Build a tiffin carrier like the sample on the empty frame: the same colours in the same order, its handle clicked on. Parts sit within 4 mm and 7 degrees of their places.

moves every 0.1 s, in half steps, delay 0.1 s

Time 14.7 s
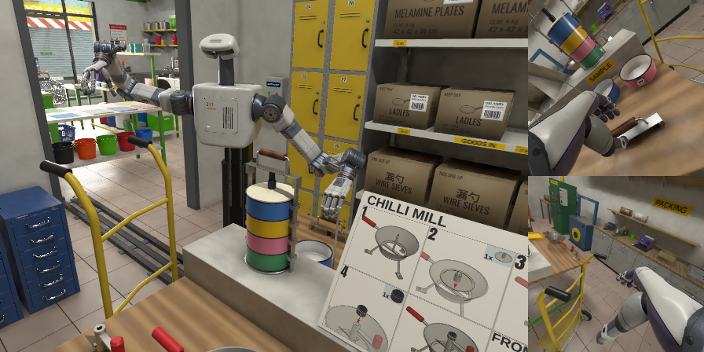C520 R342540584530591471470480407096t515488623i521606624m504606625r487607622l472604602e327548689 L562640528494599492562510578043t514482624i521424625m504424626r487423622l472421610e566622624

hold
hold
hold
Lt501495500i500505500m500506500r500506500l500503500
hold
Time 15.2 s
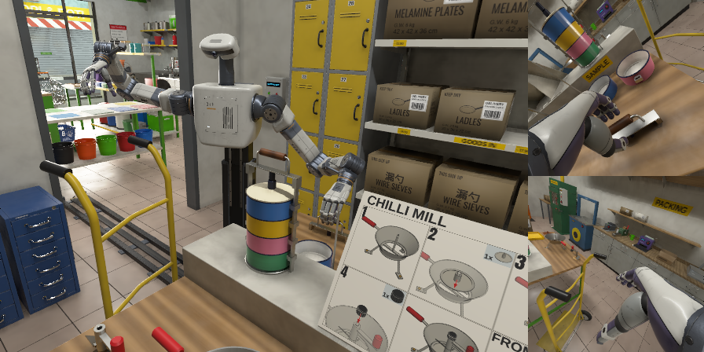C520 R342540584530591471470480407096t515488623i521606624m504606625r487607622l472604602e327548689 L562643528494599492562510578042t515482624i521425625m504425626r487424622l472422610e565622624

Lt500495500i500505500m500506500r500506500l500503500
Lt500496500i500505500m500506500r500506500l500504500
Lt500497500i500505500m500506500r500506500
Lt500497500i500505500m500506500r500506500l500504500
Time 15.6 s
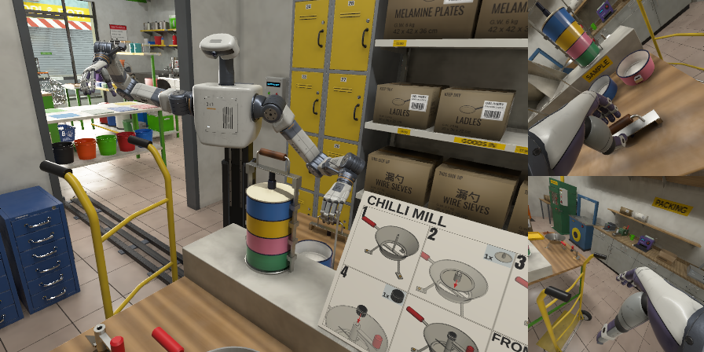C520 R342540584530591471470480407096t515488623i521606624m504606625r487607622l472604602e327548689 L562643528494599492562510578028t515476624i521432625m504433626r487433622l472427610e565622624

Lt500496500i500505500m500506500r500506500l500504500
Lt500496500i500505500m500506500r500506500l500505500
Lt500496500i500505500m500506500r500506500l500506500
Lt500496500i500505500m500506499r500506500l500506500
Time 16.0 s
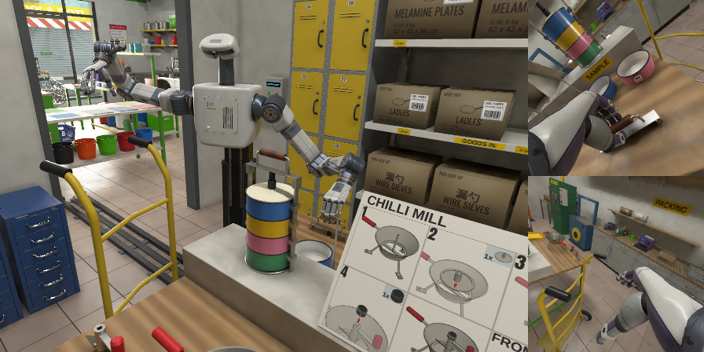C520 R342540584530591471470480407096t515488623i521606624m504606625r487607622l472604602e326548689 L562643528494599492562510578018t515472624i521438625m504440626r487440622l472432610e565622624

Lt500496500i500505500m500506499r500506500l500506500
Lt500501500i500506500m500501500r500501499l501506500
Li500506500l501506500
Ll500506500
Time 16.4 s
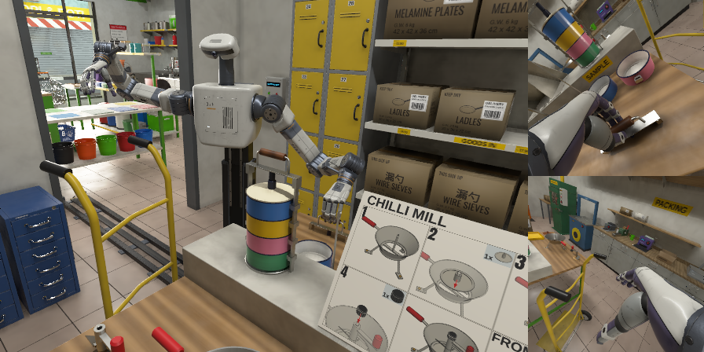C520 R342540584530591471470480407096t515488623i521606624m504606625r487607622l472604602e326548689 L561643528494599492562510578015t515474625i521444626m504443626r487443622l473440610e565622624

Lt500489498i500503499m500503499r500501500l500507500
Lt501482496i499505497m500505498r500501500
Lt502478494i499508496m501506498r500502499
Lt502481494i499510496m501506497r501503499
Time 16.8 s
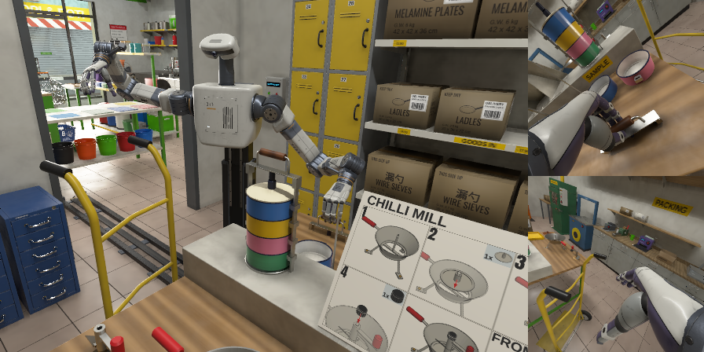C520 R342540584530591471470480407096t515488623i521606624m504606625r487607622l472604602e326548689 L562643528494599492562510578012t515470625i521443626m504443626r487443622l472447610e565622624

Lt501481494i500512496m501507497l500502499
hold
Ll500501500
hold
L500498500
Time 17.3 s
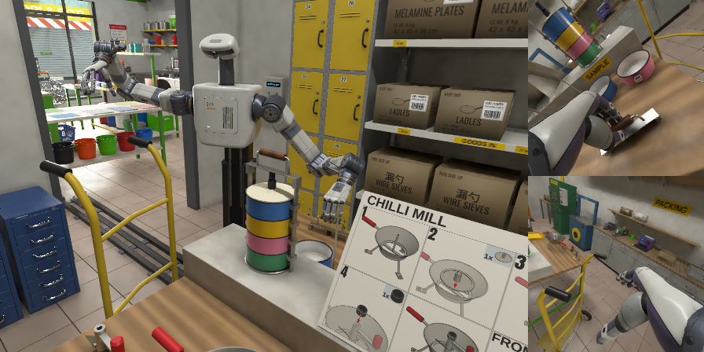C520 R342540584530591471470480407096t515488623i521606624m504606625r487607622l472604602e327548689 L562643528494599492562510578012t516470625i522443626m504444626r488444621l472449609e565622624

L500486500
L502472500
L505464497500496500500
L510462492502490500500
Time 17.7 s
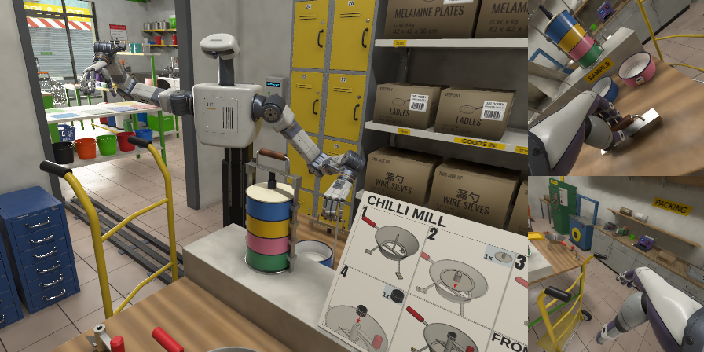C520 R342540584530591471470480407096t515488623i521606624m504606625r487607622l472604602e327548689 L562640528494599492562510578012t516470625i522443626m504444626r488444621l472449609e566622623

L519472486500478500500
L528486480500468500500
L532498477500462500500
L534500476500460500500
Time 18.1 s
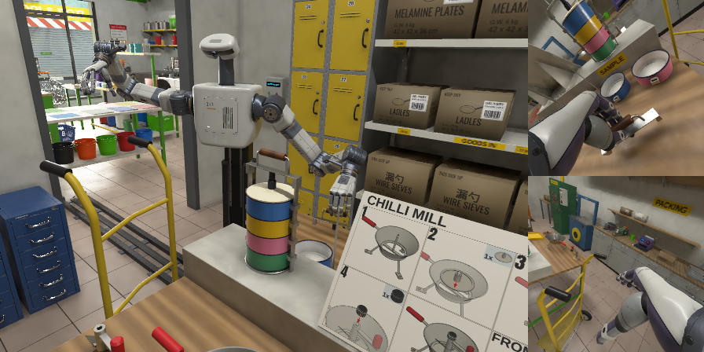C520 R342540584530591471470480407096t515488623i521606624m504606625r487607622l472604602e327548689 L567635524496600491544510589012t516470625i522443626m504444626r488444621l472449609e567621621

L534500476500460500500
L533500474500460500500
L535500474500460500500
L535500474500460498500
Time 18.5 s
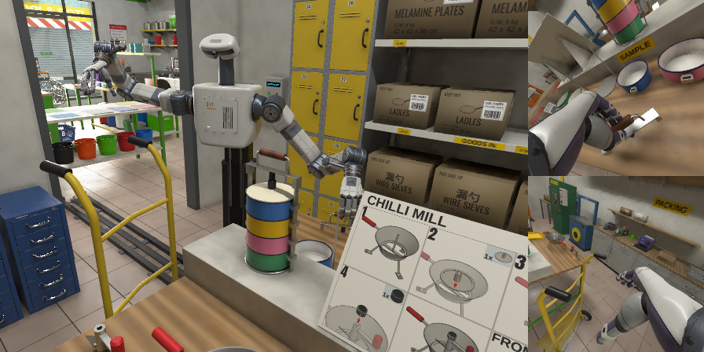C520 R342540584530591471470480407096t515488623i521606624m504606625r487607622l472604602e326548689 L574635519498600491517510598012t516470625i522443626m504444626r488444621l472449609e566622619

L535500474500460498500
L534500476500460498500
L534500476500462500500
L533498474500462500500
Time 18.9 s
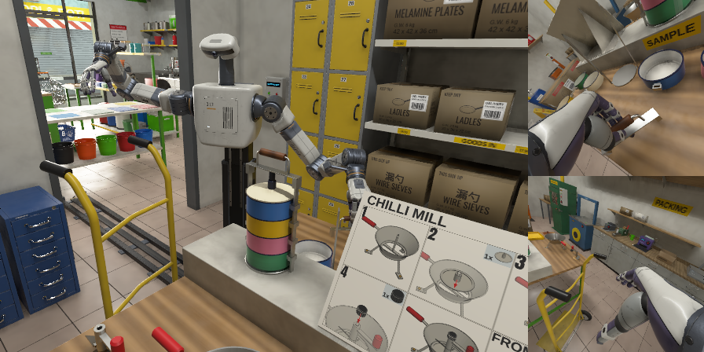C520 R342540584530591471470480407096t515488623i521606624m504606625r487607622l472604602e326548689 L582635514501600491489509599012t516470625i522443626m504444626r488444621l472449609e564623615

L535500474500460498500
L535500474500460498500
L533500474500460498500t499482494i498512495
L533498474500462500500
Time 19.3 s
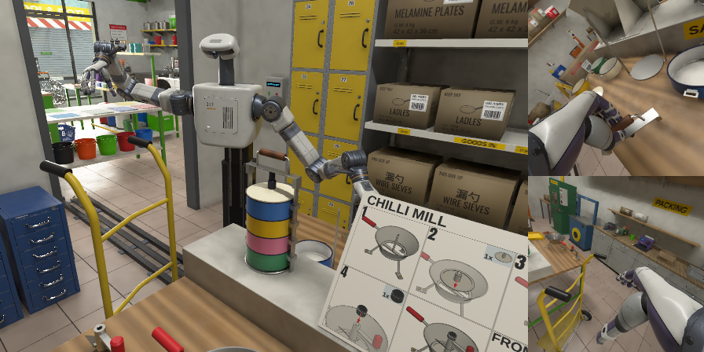C520 R342540584530591471470480407096t515488623i521606624m504606625r487607622l472604602e326548689 L589636508504600491461510592012t516470625i522443626m504444626r488444621l472449609e562624608

L534500476500462500500
L535500474500460498500
L535500474500460498500
L535498474500460500500
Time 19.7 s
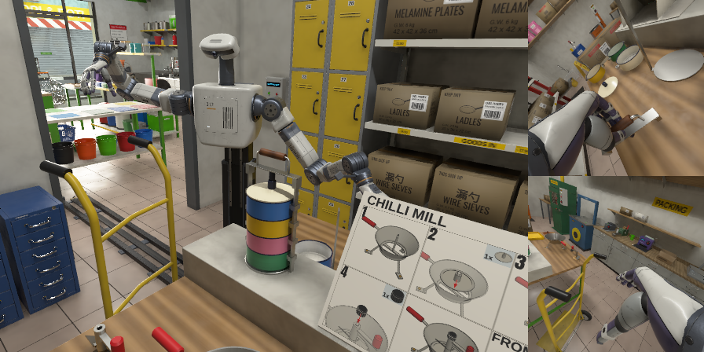C520 R342540584530591471470480407096t515488623i521606624m504606625r487607622l472604602e326548689 L596636503506600492440510580012t516470625i521444626m504444626r488444621l472449609e561624602

L533500474500460500500
L533500474500460498500
L535500474500460498500
L535500474500460498500
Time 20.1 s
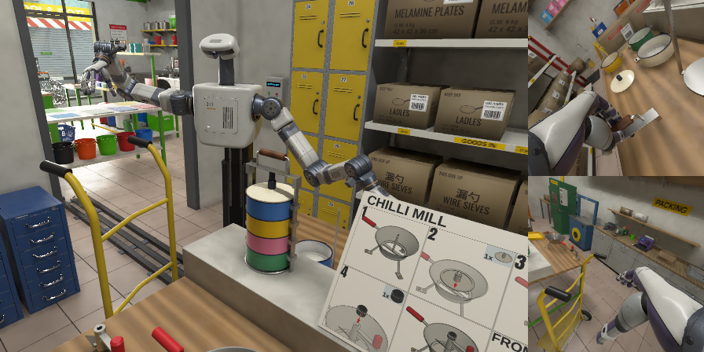C520 R342540584530591471470480407096t515488623i521606624m504606625r487607622l472604602e326548689 L604636497508600494418510556012t516470625i521444626m504444626r488444621l472449609e558621589

L534498476500462500500
L532498477500464500500
L526498480500472500500
L517500486500480498500
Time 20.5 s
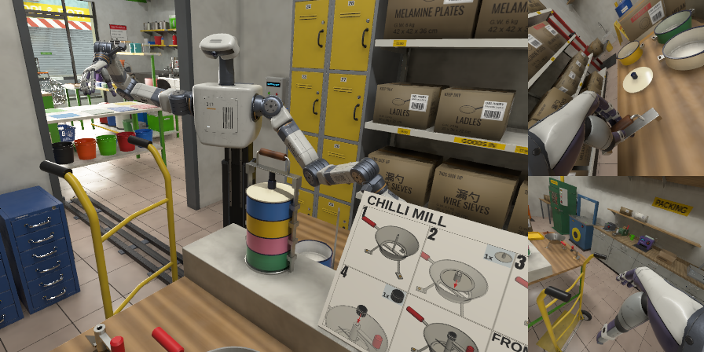C520 R342540584530591471470480407096t515488623i521606624m504606625r487607622l472604602e327548689 L610636493509600497407509534012t516470625i521444626m504444626r488444621l472449609e556615578

L509500494500488498500
hold
hold
L503506497503498505500
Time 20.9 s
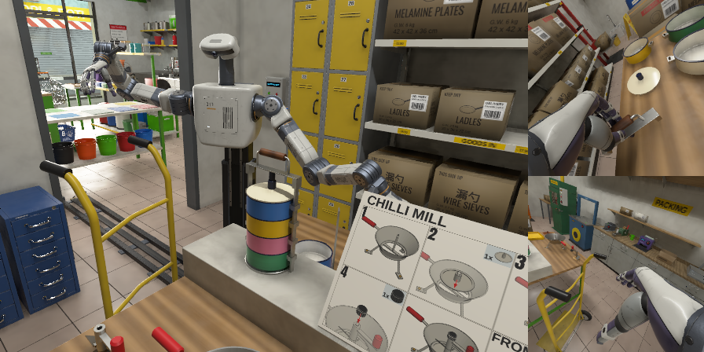C520 R342540584530591471470480407096t515488623i521606624m504606625r487607622l472604602e326548689 L612636492510599497405510529012t516470625i521444626m504444626r488444621l472449609e556614576

L507512496506496511500
L505518497506496511500
L502522500504498507500
L500522500
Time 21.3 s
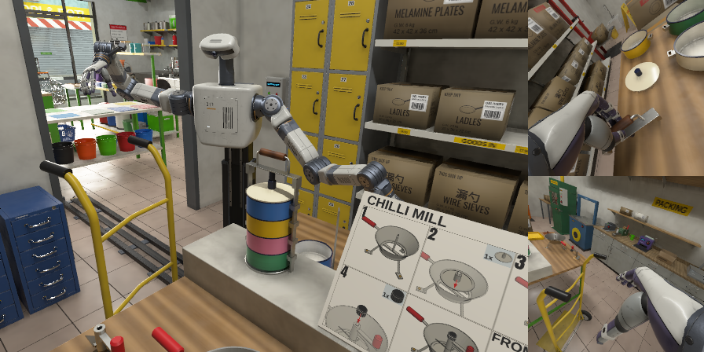C520 R342540584530591471470480407096t515488623i521606624m504606625r487607622l472604602e327548689 L612640491503600501404503527012t516470625i521444626m504444626r488444621l472449609e556612573

L500518500
L500516500
L500514500
hold
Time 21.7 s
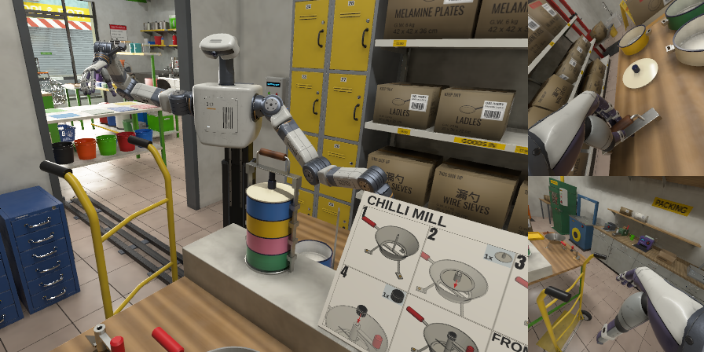C520 R342540584530591471470480407096t515488623i521606624m504606625r487607622l472604602e326548689 L613643491503600501404502527012t516470625i521444626m504444626r488444621l472449609e555613573

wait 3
Lt500486496i500508497m500505498
Lt500495499i500503499m500502499r500501500
Lt500501500i500499500m500499500r500499500l500499500
Lt500503500i500497500m500497500r500496500l500496500
L500502500t500505500i500495500m500495500r500496500l500494500
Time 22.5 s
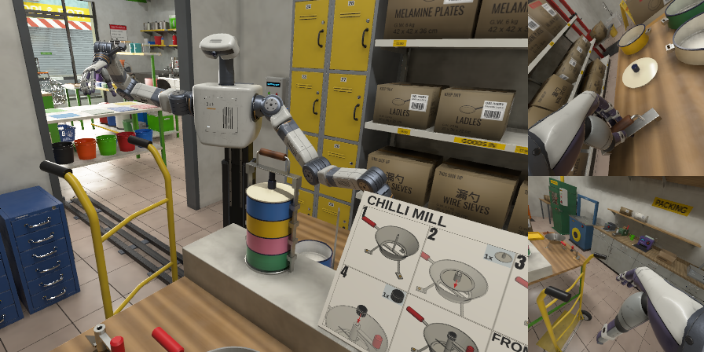C520 R342540584530591471470480407096t515488623i521606624m504606625r487607622l472604602e326548689 L612643491503600501404502527016t516473625i521442626m504443626r488443621l472447609e555613573

Lt500513499i500484499m500483499r500485500l500479500
Lt500508500m500487500l500484500
Lt499503500i500490500m500490500r500490500
Lr500496500l500493499
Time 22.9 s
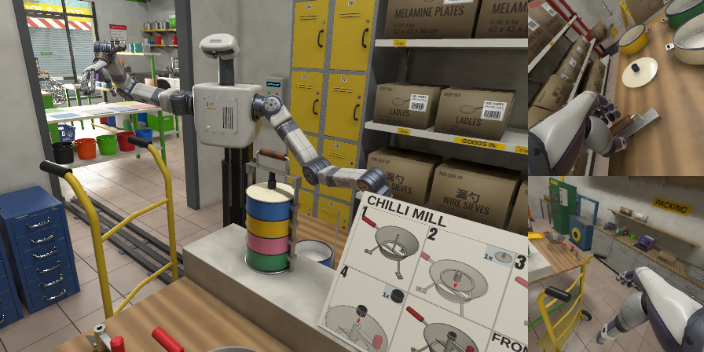C520 R342540584530591471470480407096t515488623i521606624m504606625r487607622l472604602e327548689 L612644491503600501404502527040t515482625i521427625m504428625r488428621l472429609e555613573

Lt500498500
L500496500l500496500
L500468502t500499500
L502442508
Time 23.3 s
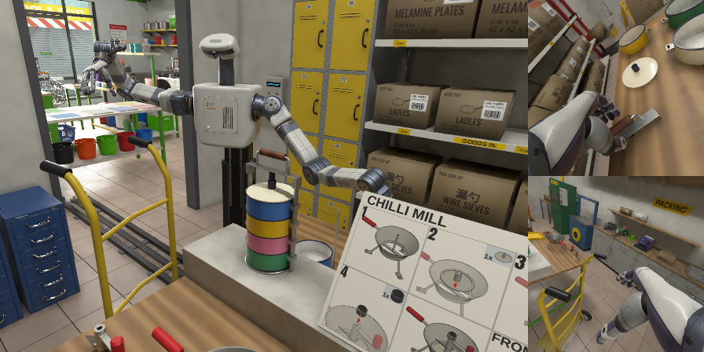C520 R342540584530591471470480407096t515488623i521606624m504606625r487607622l472604602e326548689 L612642492503600501404502527039t515480625i521426626m504426626r488427621l472424609e555612573

L502444530488500503500
L502468559477500507500
L504488585469500509500
L505498599465498509500
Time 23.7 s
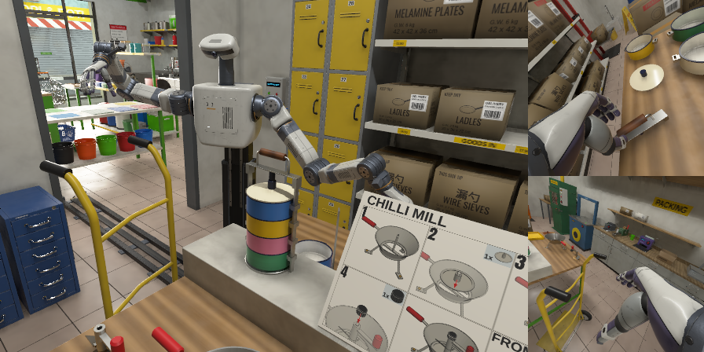C520 R342540584530591471470480407096t515488623i521606624m504606625r487607622l472604602e327548689 L613633499500600490404503527039t515480625i521426626m504426626r488427621l472424609e557616579

L505504599463498510500
L506508597461500510500
L506512585461500510500
L506516574461500510500
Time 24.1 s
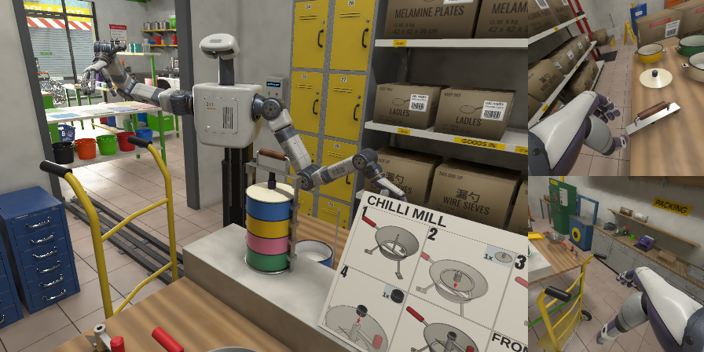C520 R342540584530591471470480407096t515488623i521606624m504606625r487607622l472604602e326548689 L614634520492592460403503526039t515480625i521426626m504426626r488427621l472424609e549632603

L505518560461498510500
L505518550463498510500
L505520542461500510500
L504522536461500510500
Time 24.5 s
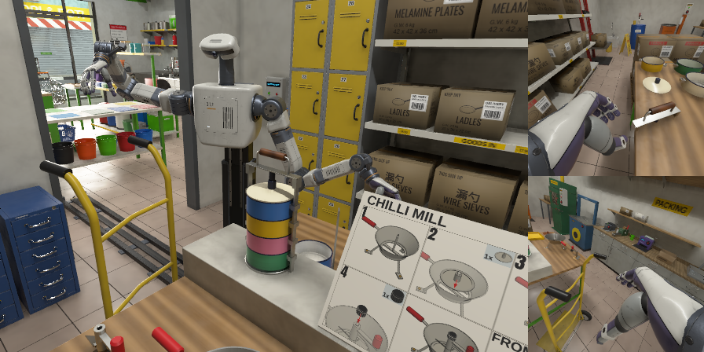C520 R342540584530591471470480407096t515488623i521606624m504606625r487607622l472604602e326548689 L615637530486577437403503525039t515480625i521426626m504426626r488427621l472424609e539638614

L504526530461500510500
L505526523461500510500
L506528517461498510500
L504528509461498510500
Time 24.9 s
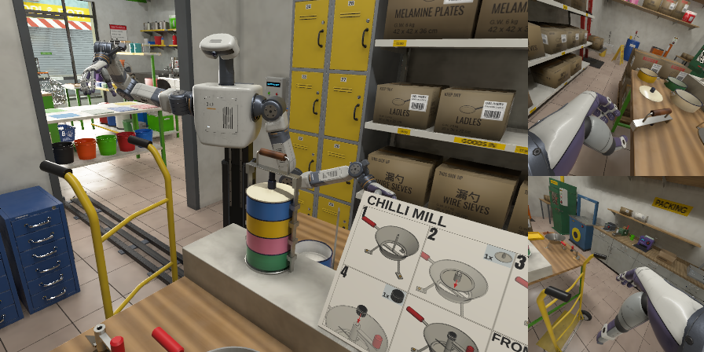C520 R342540584530591471470480407096t515488623i521606624m504606625r487607622l472604602e326548689 L615642535482555419403502524039t515480625i521426626m504426626r488427621l472424609e532640619

L503530497461500510500
L506534489461500510500
L507534476461498510500
L509536465461498510500
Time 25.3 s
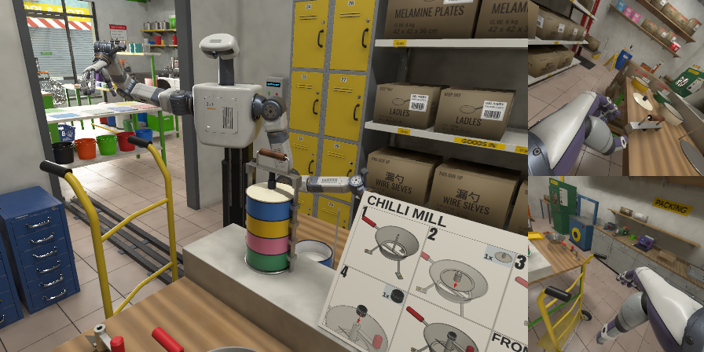C520 R342540584530591471470480407096t515488623i521606624m504606625r487607622l472604602e327548689 L617647532479530407403501523039t515480625i521426626m504426626r488427621l472424609e529641618

L507536456461500510500
L506536452463500510500
L505530458469498509500
L505522466477498505500
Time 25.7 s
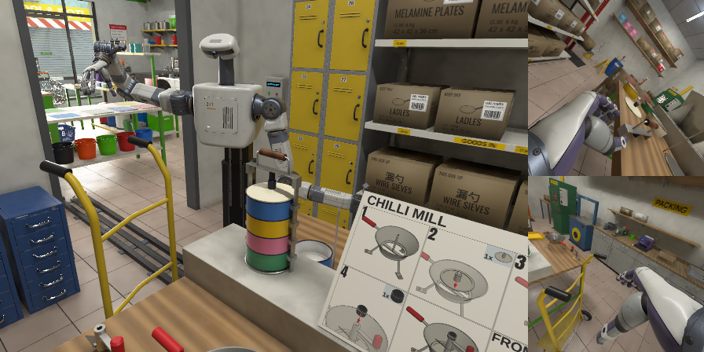C520 R342540584530591471470480407096t515488623i521606624m504606625r487607622l472604602e327548689 L618653523478503403403500522039t515480625i521426626m504426626r488427621l472424609e530639605

L502512481486500503500
hold
hold
hold
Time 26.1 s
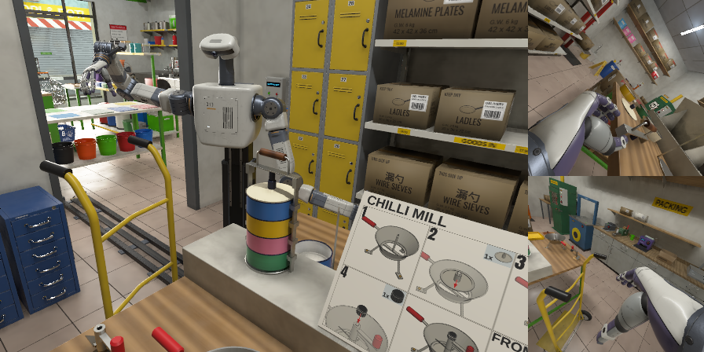C520 R342540584530591471470480407096t515488623i521606624m504606625r487607622l472604602e327548689 L618654521478497403403500522039t515480625i521426626m504426626r488427621l472424609e531638601

hold
L497504484
L492508471
L490510463500498500500
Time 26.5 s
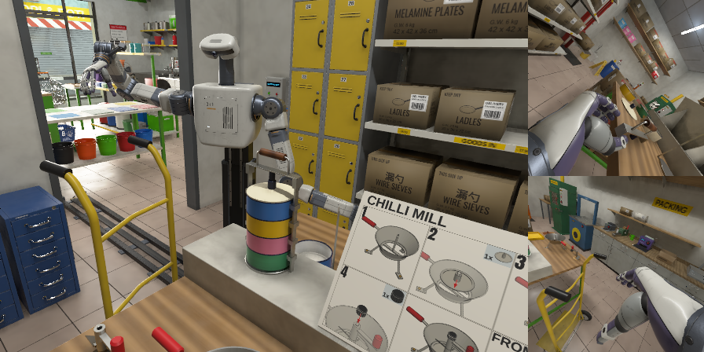C520 R342540584530591471470480407096t515488623i521606624m504606625r487607622l472604602e326548689 L618655519478497403403500522039t515480625i521426626m504426626r488427621l472424609e531638601

L491510467
L493504479
L498502492
hold
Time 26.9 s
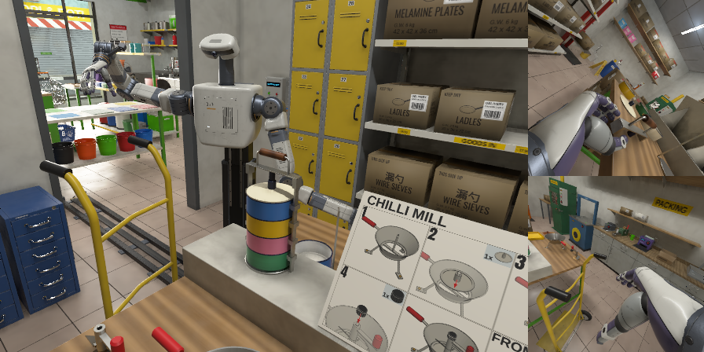C520 R342540584530591471470480407096t515488623i521606624m504606625r487607622l472604602e327548689 L616657513479497402402500521039t515480625i521426626m504426626r488427621l472424609e531637596

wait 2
Lt500494500i500506500m500505500r500505500l500505500
hold
Lt500495500i500506500m500506500r500505500l500505500
Lt500495500i500506500m500506500r500505500l500505500
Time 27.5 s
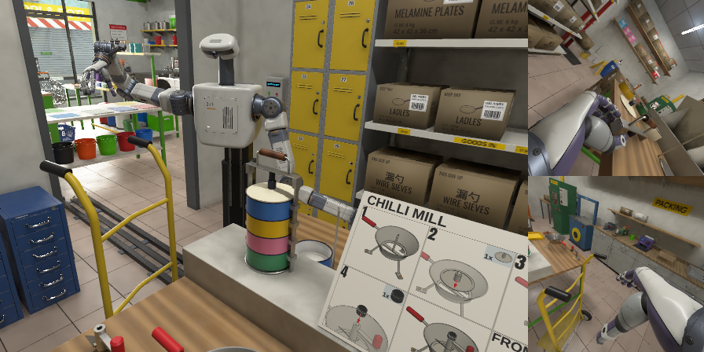C520 R342540584530591471470480407096t515488623i521606624m504606625r487607622l472604602e327548689 L616657513479497402402500521029t515475625i521431626m504431626r488431621l472428609e531637596

Lt500496500i500506500m500506500r500505500l500505500
Lt500495500i500506500m500506500r500505500l500505500
Lt500495500i500507500m500506500r500505500l501506500
Lt500495499i500504499m500501499r500507500l501507500
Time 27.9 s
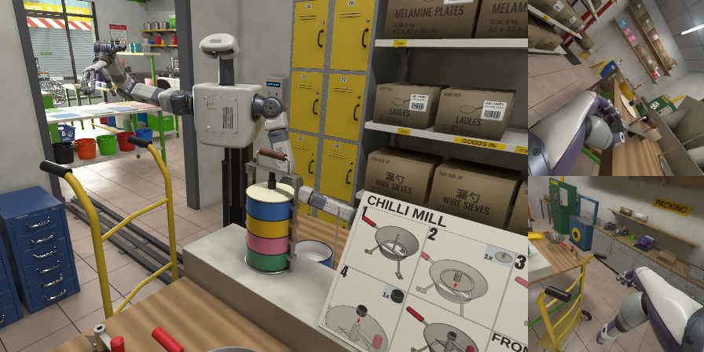C520 R342540584530591471470480407096t515488623i521606624m504606625r487607622l472604602e327548689 L616657513479497402402500521019t515472625i521437626m504437626r488437622l472435609e531637596

Lt501485495i500507497m500503498
Lt502475491i499511495m500505497l500503500
Lt502474490i499514495m500507497
Li499516495m500509497r500501500l500502500
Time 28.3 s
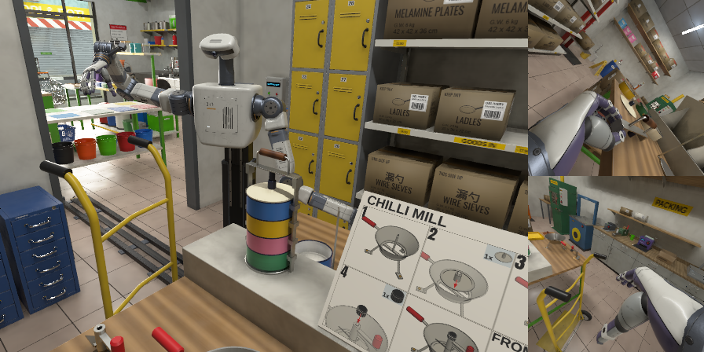C520 R342540584530591471470480407096t515488623i521606624m504606625r487607622l472604602e326548689 L616657513479497402402500521017t515469624i521437626m504437626r488443622l473441609e531637596

hold
hold
hold
L500488500
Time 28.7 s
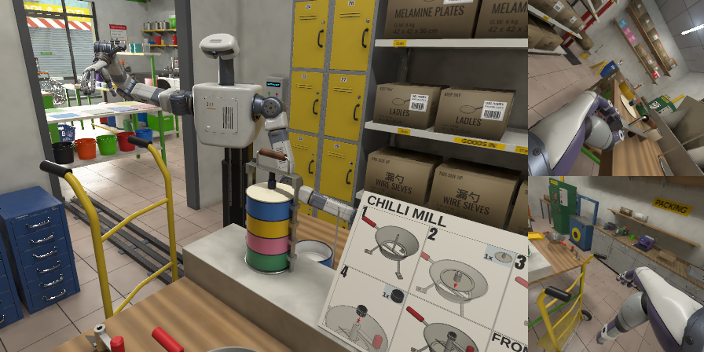C520 R342540584530591471470480407096t515488623i521606624m504606625r487607622l472604602e327548689 L616657513479497402402500521016t515468624i520437626m504437626r488444622l473443609e531637596

L500476500
L500468500
L498470500
L500480500
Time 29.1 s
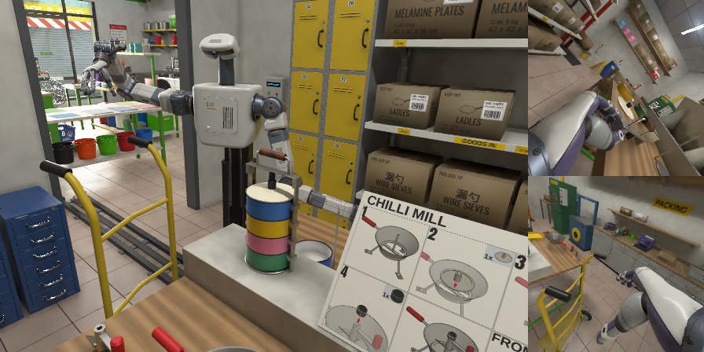C520 R342540584530591471470480407096t515488623i521606624m504606625r487607622l472604602e327548689 L616651513479497402402500521016t515468624i520437626m504437626r488444622l473443609e530638598

hold
hold
hold
hold
Lt503470487i500521491m501512495
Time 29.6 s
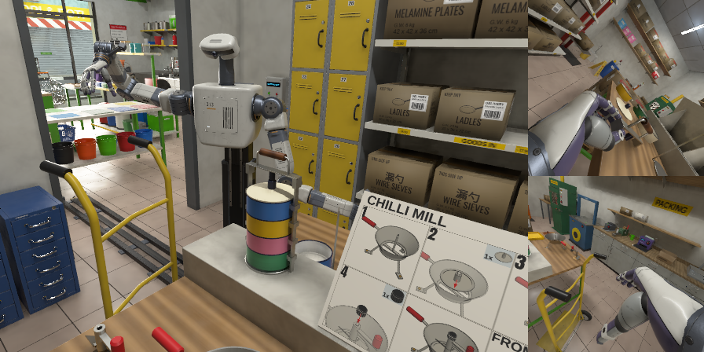C520 R342540584530591471470480407096t515488623i521606624m504606625r487607622l472604602e327548689 L616650513479498402402500521016t515468624i520437626m504437626r488444622l473443609e530638598

Lt504469486i500522491
hold
L500498500t504468486
L500492500
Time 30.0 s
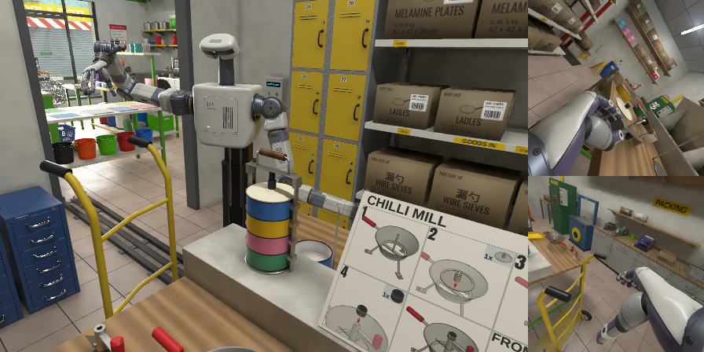C520 R342540584530591471470480407096t515488623i521606624m504606625r487607622l472604602e327548689 L616650513479497402402500521016t515468624i523438626m504437626r488444622l473443609e530638598

L500486500
L498482500
L498480500
L500480500
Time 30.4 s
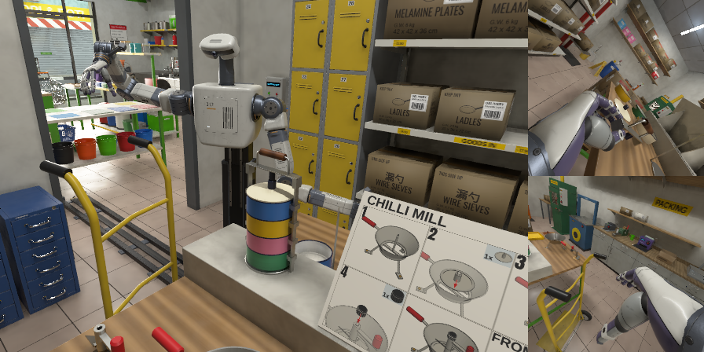C520 R342540584530591471470480407096t515488623i521606624m504606625r487607622l472604602e327548689 L616648513479498402402500521016t515468624i523438626m504437626r488444622l473443609e529638599

L500480502498500500500
L500482502
L500484500
L500488500
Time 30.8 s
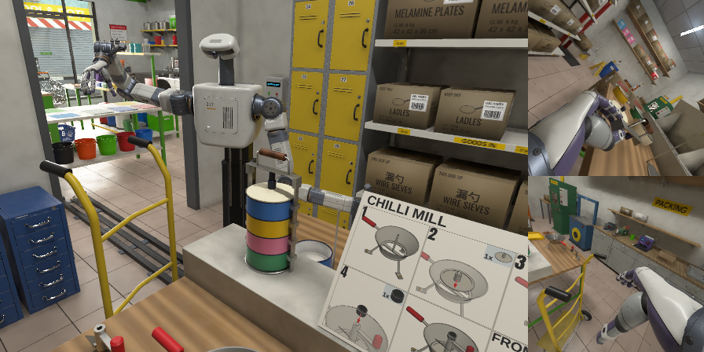C520 R342540584530591471470480407096t515488623i521606624m504606625r487607622l472604602e327548689 L616643513479497402402500521016t515468624i523438626m504437626r488444622l473443609e529639600

hold
hold
Lt505468486i497521491
hold
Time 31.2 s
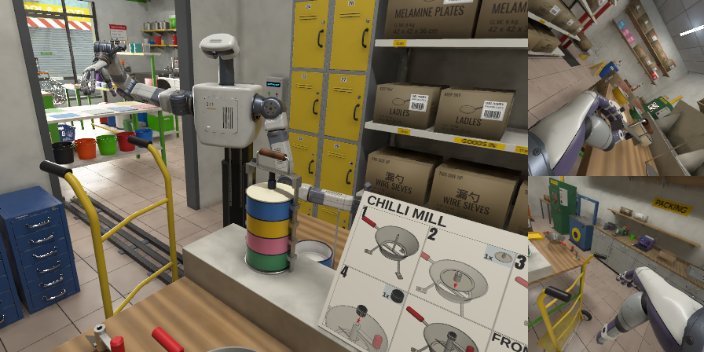C520 R342540584530591471470480407096t515488623i521606624m504606625r487607622l472604602e327548689 L616643513479497402402500521016t515468624i523438626m504437626r488444622l473443609e529639600

L500488500
L500466500
L508450498500500502500
L520448496506500507500
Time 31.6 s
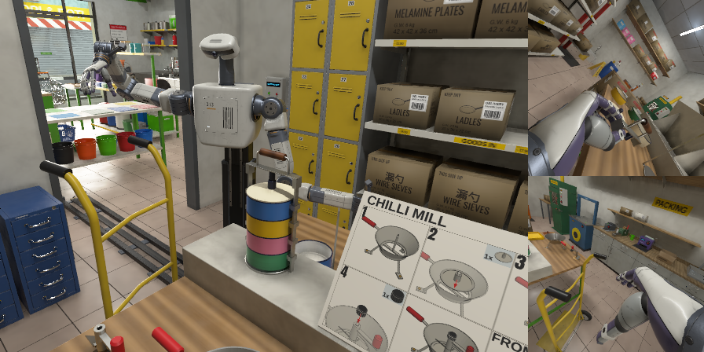C520 R342540584530591471470480407096t515488623i521606624m504606625r487607622l472604602e327548689 L617637513479497402402499521016t516468624i521438626m504437625r488444622l473443609e530639601

L543450489511498514500e545488501
L570452481517496521500e569474487
L589450475520494526500e586460473
L597450473523494530500
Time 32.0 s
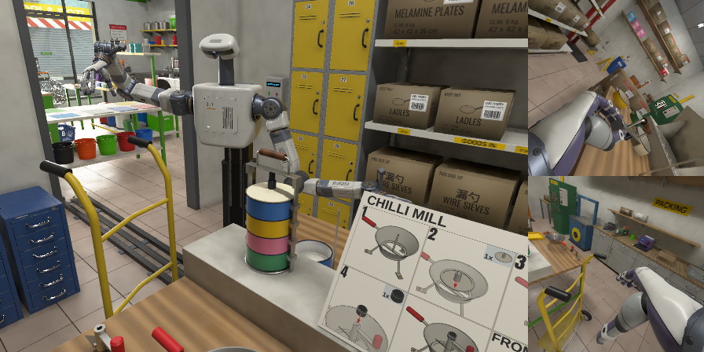C520 R342540584530591471470480407096t515488623i521606624m504606625r487607622l472604602e326548689 L629628509480505402403484519016t516468624i521438626m504437625r488444622l473443609e543634600

L597450473523494532500
L594448472525494529500
L586446471525494529500
L569442471525494529500
